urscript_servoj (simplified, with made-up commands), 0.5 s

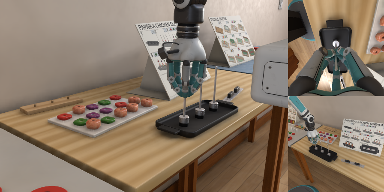R joints 11 22 131 0 26 48, 442 -71 103, 0 0 -100, 51 -86 0, 0, tips 0 -8 145, 7 -4 145, 6 5 145, -3 7 145, -8 -1 145. Torso joints 780. Base. Camera 17 628 334, 61 -74 -29, -77 -63 0
servoj([0.1873, 0.3896, 2.2861, 0.0019, 0.4617, 0.8429])
rq_move(255)
set_thumb([0.000, -0.008, 0.145])
set_index([0.007, -0.004, 0.145])
set_middle([0.006, 0.005, 0.145])
set_ring([-0.003, 0.007, 0.145])
set_little([-0.008, -0.001, 0.145])
set_torso([0.780])
set_base([0.000, 0.000, 0.0000])

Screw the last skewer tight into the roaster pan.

servoj([0.1865, 0.3888, 2.2873, -0.0083, 0.4582, 1.2731])
rq_move(251)
set_thumb([0.000, -0.001, 0.140])
set_index([-0.002, 0.001, 0.138])
set_middle([-0.003, -0.003, 0.137])
set_ring([0.003, -0.004, 0.137])
set_little([0.004, 0.001, 0.137])
